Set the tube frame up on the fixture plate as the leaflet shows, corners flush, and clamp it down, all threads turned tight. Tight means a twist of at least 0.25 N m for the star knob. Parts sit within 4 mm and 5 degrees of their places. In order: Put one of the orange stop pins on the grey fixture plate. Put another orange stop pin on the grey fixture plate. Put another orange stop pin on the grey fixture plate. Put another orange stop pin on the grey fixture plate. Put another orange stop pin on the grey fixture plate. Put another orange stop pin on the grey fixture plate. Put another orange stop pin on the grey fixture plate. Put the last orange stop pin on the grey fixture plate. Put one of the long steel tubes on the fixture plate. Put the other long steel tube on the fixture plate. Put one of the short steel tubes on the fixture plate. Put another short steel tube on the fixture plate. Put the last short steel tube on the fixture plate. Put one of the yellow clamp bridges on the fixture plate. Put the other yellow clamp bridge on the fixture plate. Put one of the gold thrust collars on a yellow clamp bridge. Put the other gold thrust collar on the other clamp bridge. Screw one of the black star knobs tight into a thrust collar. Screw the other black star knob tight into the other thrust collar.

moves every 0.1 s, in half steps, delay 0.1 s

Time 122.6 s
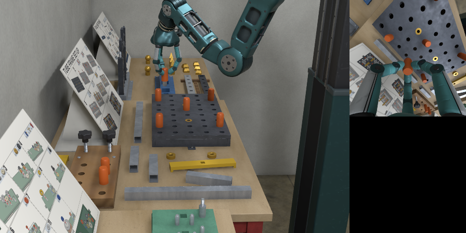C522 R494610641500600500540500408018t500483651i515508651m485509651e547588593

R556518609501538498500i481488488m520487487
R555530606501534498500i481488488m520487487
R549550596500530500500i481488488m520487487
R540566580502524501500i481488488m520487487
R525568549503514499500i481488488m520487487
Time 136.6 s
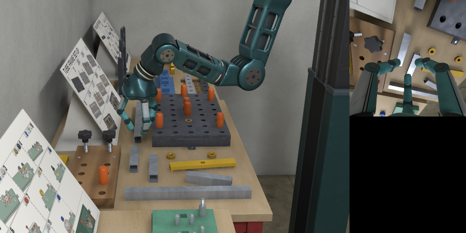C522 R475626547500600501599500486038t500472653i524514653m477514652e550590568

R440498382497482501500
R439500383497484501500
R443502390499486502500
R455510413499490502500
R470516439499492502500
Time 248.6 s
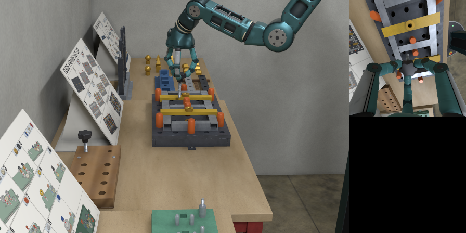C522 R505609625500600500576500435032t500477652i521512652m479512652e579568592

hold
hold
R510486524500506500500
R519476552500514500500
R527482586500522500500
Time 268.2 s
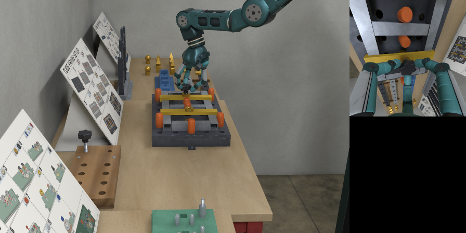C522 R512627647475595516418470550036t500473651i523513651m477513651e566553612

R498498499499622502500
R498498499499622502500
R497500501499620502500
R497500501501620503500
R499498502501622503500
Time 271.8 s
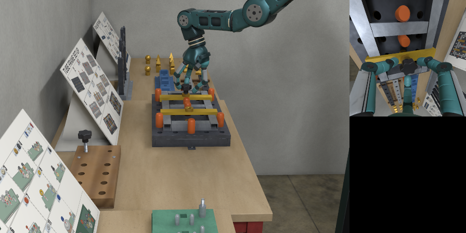C522 R512627648472595512412470537048t500468653i528516653m472516652e567554612

R498498503501378498500
R498500503500380500500
R499500502500380500500
R497500501501380498500
R496500500501378498500
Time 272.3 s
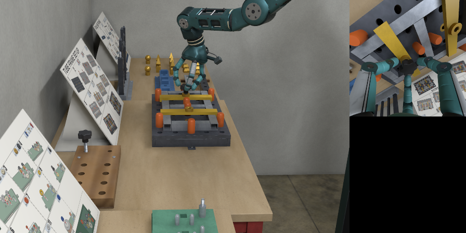C522 R512627648477595481426470440048t500468653i528516653m472516652e566553613

R496500500500378500500
R496500500500380500500
R497500501502380501500
R497500498502380501500
R497500498500388500500
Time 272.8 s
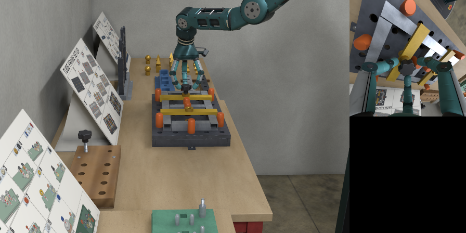C522 R511627648506596471518471406048t500468653i528516653m472516652e565552613

R498500499500428500500
hold
R502500501
R502500501500500500500
hold
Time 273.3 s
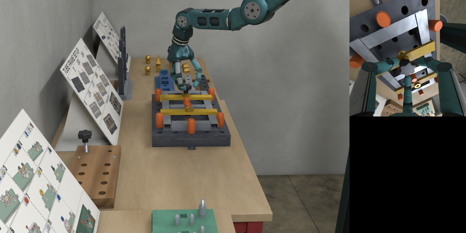C522 R511627648520596478564471429048t500468653i528516653m472516652e565552613

R500500500
hold
hold
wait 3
R501502498
hold
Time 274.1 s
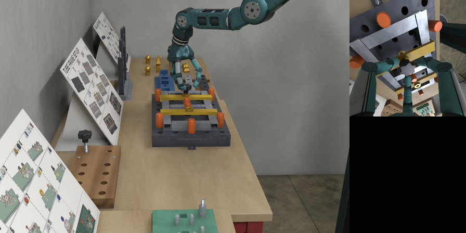C522 R511627648520596478564471429048t500468653i528516653m472516652e565552613

hold
hold
R500500500500506500500t500506500i495497500m504498501
R499500502500514500500t500511500i490494500m509495501
R500500500500522500500t500503499i496498499m503498499
R503500499500534500500t500506497i494497497m506497497
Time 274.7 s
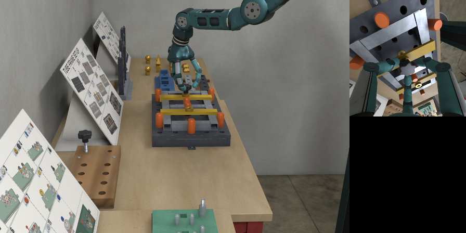C522 R511627648519596478561471426041t500471653i524514653m475514653e565552613

R504500500500566500500t500510494i489493493m512493493
R504498500500600500500t500513494i487492493m514492493
R504498500500618500500t500512495i488493494
R504496500500620500500
R505496498500620500500m512493495
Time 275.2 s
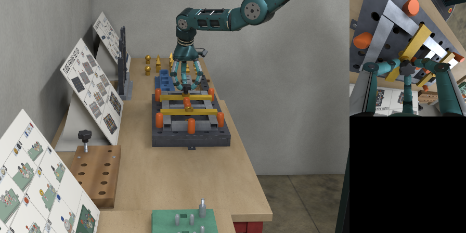C522 R512628648501596471502471404037t500472652i522513651m477513651e566552613

R505496498500620500500
R504496497500620500500
R504496497500620500500
R504496497500620500500
R502496497500620500500
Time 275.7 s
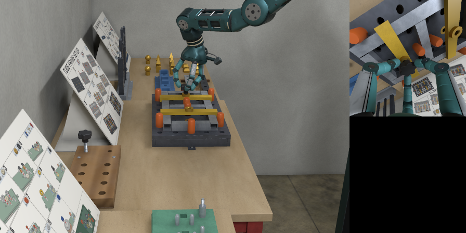C522 R512628648474596486417471453037t500472652i522513651m477513652e566553612

R502496497500620500500
R502496497499620502500m512492494
R499496497499620502500
R499496497499620502500
R499496497499620502500
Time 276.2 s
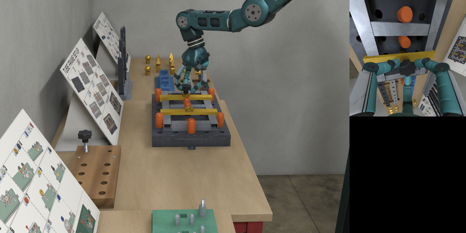C522 R511628647475595516419470550037t500472652i523513651m477513651e566553612

R498496499499620502500
R498496499499622502500
R498496499499622502500
R497496501501622503500
R499496502501620503500t500511496i488492494m512492494
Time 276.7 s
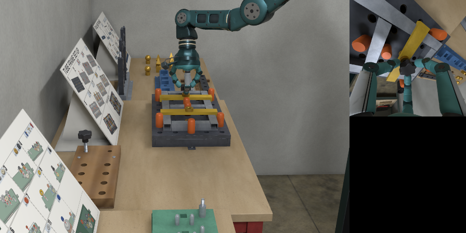C522 R511628647503596530505470595037t500472652i523513651m477513651e565552612

R499496502501620503500i488492494m511492494
R499498502501622503500i488492494m511492494
R500498504502622501500i488492494m511492494
R500496504502622501500i488492495m511492495
R503496504502620501500i488492495m511492495
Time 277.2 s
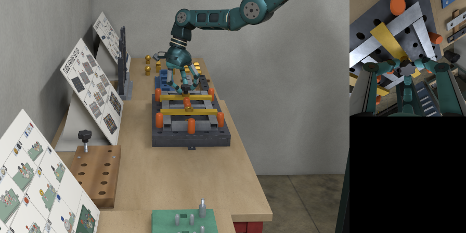C522 R511628648527595512586470541037t500472652i523513651m477513651e565552613

R503496504502612501500i488492495m511492495
R501498503502572501500i489492495m511492495
R500496500503530502500i489492495m511492495
Ri489492494m511491494
Ri489491494m511491494
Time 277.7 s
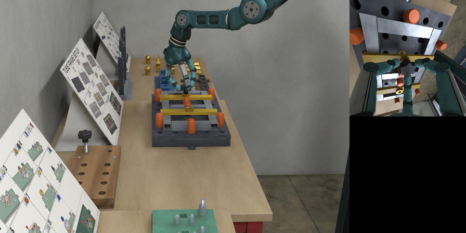C522 R511628648528596491591471471037t500472652i522513651m477513651e565552613

R500498500500498500500t500509497i491493496m508493496
R500496500500496500500t500503499i497498499m503498499
R500496500500492500500t500499500i501500500m499500500
R501498498500482500500t500499500i501501500
R501498498500468500500t500498500i502501500m499501500
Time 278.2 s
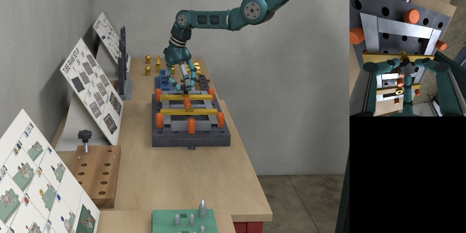C522 R511628648528596492592471473039t500471652i523513652m476514652e565552613

R502500497500436500500
R500500496500404500500
R500500496500386500500i502501500m498501500
R502500497500382500500i502501500m497502500
R504500497500382500500i502501501m497502501
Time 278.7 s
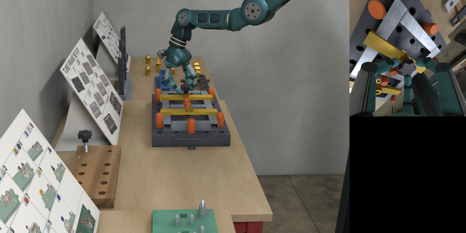C522 R511627647528596510590471533043t500469652i525515652m475514652e566552612

R504500497500382500500
R503500499500382500500
R504500500501382498500t500499500i501500500
R504500500501382498500
R504500500498382499500
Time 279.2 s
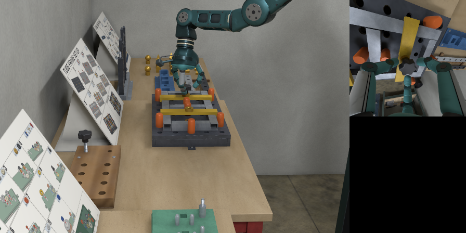C522 R512627647504595530515470594047t500468652i527516653m472516653e566553612

R503500502498382499500
R503498504501384498500
R501500503501384498500
R501500503500382500500
R501500503500380500500
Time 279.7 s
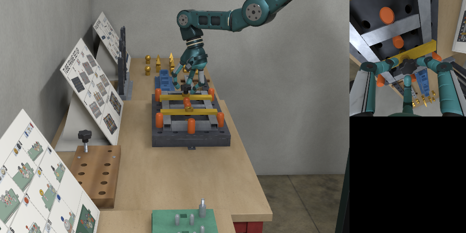C522 R512627648477595519426470560048t500468652i528516652m472516653e566553612

R501500503501382498500
R499500502501382498500
R496498503500382500500
R496498503500382500500
R497500501501382498500
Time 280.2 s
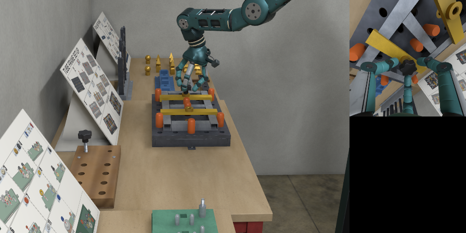C522 R512627648472595489411470464048t500468652i528516652m472516653e566553613

R497500501501382498500
R497500501500382500500
R496500500502382501500
R496500500502382501500
R497500498500382500500
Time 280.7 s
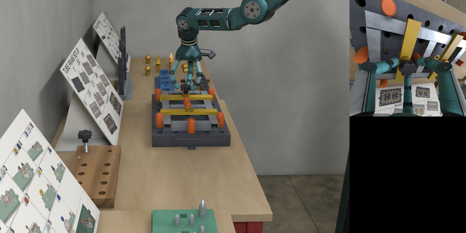C522 R512627648496596471488471405048t500468652i528516652m472516653e565552613

R498500499500390500500
R498500499502428501500
R499500502
hold
hold
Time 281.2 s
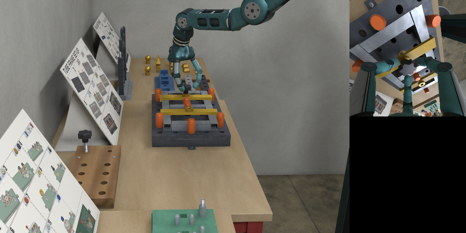C522 R511627648517596477555471422048t500468652i528516652m472516653e565552613

R503500499500506500500t500502500i498499500m503499500
R503500499498514499500t500507500i493496500m507496500
R500500500500522500500t500506501i496498500m504498500
R500500500500534500500t500503499i494497498m506497498
R503500499500566500500t500506497i490494495m510494495
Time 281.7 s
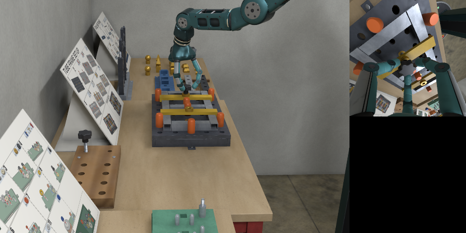C522 R511627648514596475548471417038t500472652i524514653m476514653e565552613

R507500499498600499500i492496496m508495496
R506498501500618500500t500507498i492495497m508495497
R507498499500620500500t500508497i491495496m509494496
R505498498500620500500t500509497i490494496m511493495
R505498498500620500500t500510496i488493495m513492494
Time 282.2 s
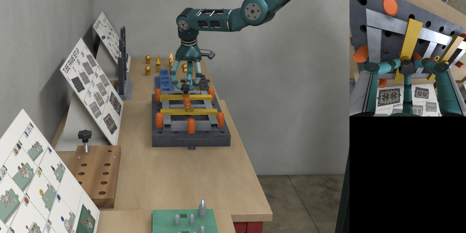C522 R512628648490596472471471409035t500473652i521512651m478513652e566553612

R504498497500620500500t500511496i487492494m514491493
R504498497498620499500
R502498497498620499500t500510496m513492494
R502498497500620500500
R502498497499620502500
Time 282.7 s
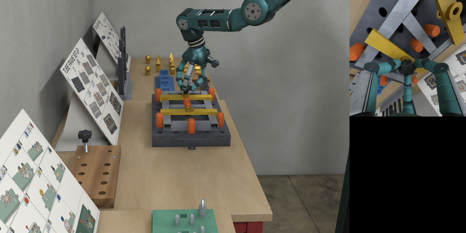C522 R512628648471596495406471483034t500474651i521512651m478513651e566553612

R500498496499620502500
R499498497499620502500
R499498497499620502500
R499498497499620502500
R498498499499622502500
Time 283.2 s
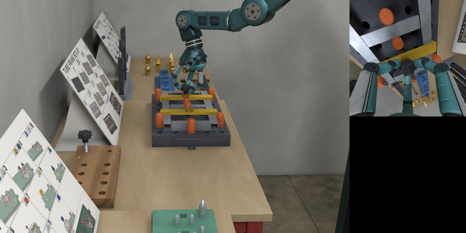C522 R511628647482595524439470574034t500474651i522512651m478512651e566553612

R498498499499622502500
R497498501499622502500
R497498501501620503500
R499498502501614503500i487491494m512491494
R500498500501574503500i487491494m512491494
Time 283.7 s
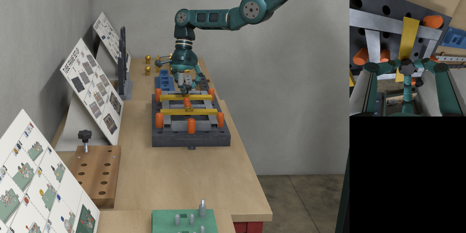C522 R511628647512595527536470589034t500473651i522512651m479512651e565552613

R500498500501530503500i487491494m512491494
Ri487491494m512491494
Ri487491494m512491494
R501498498502508501500t500513495i485489492m515489492
R500498500502530501500t500516493i481487489m519487489
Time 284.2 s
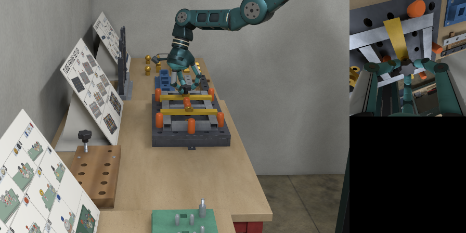C522 R511628647519596522562471573034t500473651i522512651m479512651e565552613

R499498502502556501500i480486488m520487488
R501498503502570501500t500516493i480486488m520487488
R501498503502568501500i480486489m520487489
R500498500501546503500i480486489m520487489
Ri480486489m520486489
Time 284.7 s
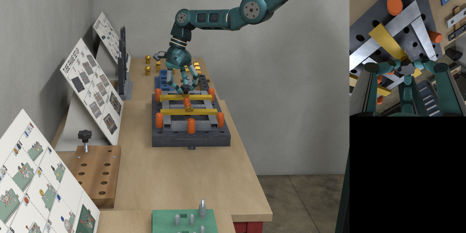C522 R511628648527595512586470542034t500474651i521512651m479512651e565552613

R501498498502508501500i480486488m520486488
Ri480486488m520486488
Ri480486488m520486488
Rt500512495i485489492m515489492
Rt500504499i495496498m505496498
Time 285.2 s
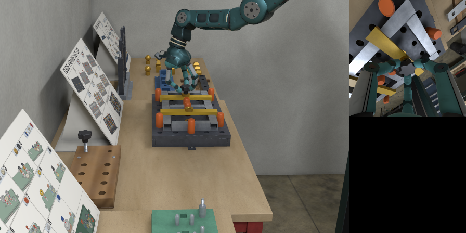C522 R511628648527596510589471536034t500474651i522512651m479512652e565552613

R502500501t500499500i501500500m499500500
Rt500499500
R502498501t500498500i501500500m498501500
R500496500t500498500i501500500m498501500
R499490502t500496500i504502500m495503500
R499466502t500495500i505503500m494503500
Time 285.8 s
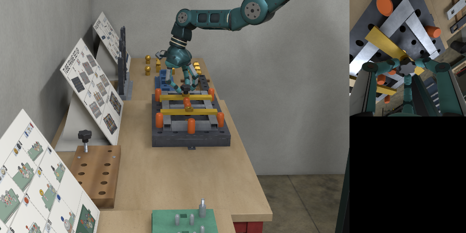C522 R512628647527596510589471534041t500470652i525514652m477513652e566552613

R499442502
R500434500t500499501
R501442498
R501466498i500500501
hold
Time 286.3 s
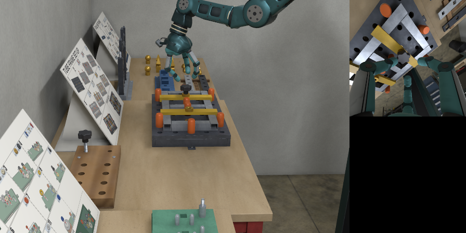C522 R511616648527596511590471534051t500466652i529517652m471517652e567554611

hold
hold
hold
hold
B503500500
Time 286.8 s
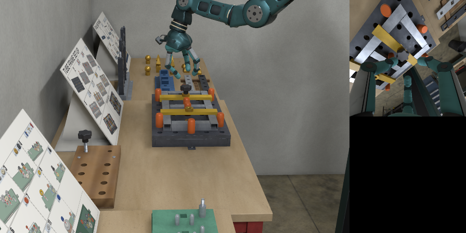C522 R512614647527596510590471534051t500466653i529517653m471517652e567554611

B513500500
R497500501 B527500500
B541500500
B551500500
B559500499
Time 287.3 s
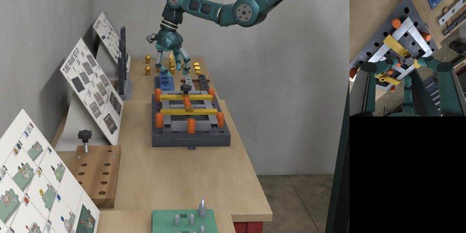C522 R500613647527596510590471534051t500466653i529517653m471517652e557554611

B564500499
B565500499
B562500500
B555500500
B545500500
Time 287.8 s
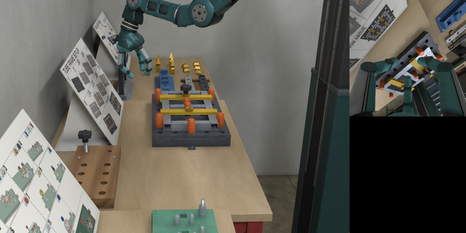C522 R467614646527596510590471533051t500466653i529517653m471517652e525554610

B533500500
B519500500
hold
hold
hold
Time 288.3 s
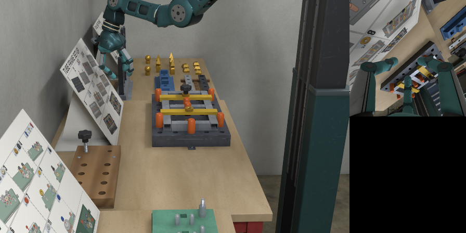C522 R454614645528595510589470533051t500466653i529517653m471517652e510554609

hold
hold
hold
hold
hold
